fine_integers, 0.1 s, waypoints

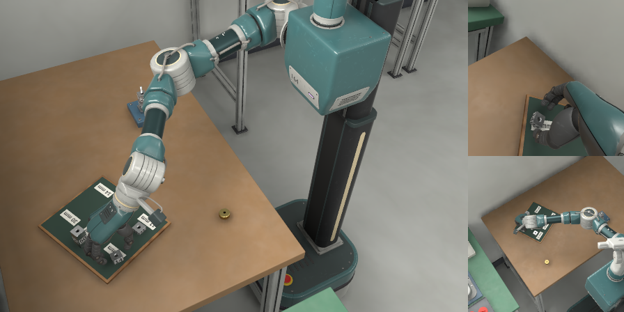R 681 147 41, 0 0 -100, 100 7 0, 44, tips 15 17 125, 24 76 126, 6 76 126, -10 40 66, -22 40 59. Base. Camera 720 776 975, -33 -60 -73, -89 47 1
68106,14711,4130,21411,22947,53,4382,1548,1719,12467,2380,7627,12566,598,7575,12575,-1012,4010,6573,-2158,3961,5942,0,0,0

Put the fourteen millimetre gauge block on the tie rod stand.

68003,14697,3077,21508,22837,43,2148,1548,2887,12467,2379,6310,12565,599,6303,12576,-1013,4009,6577,-2138,3962,5952,32,21,0
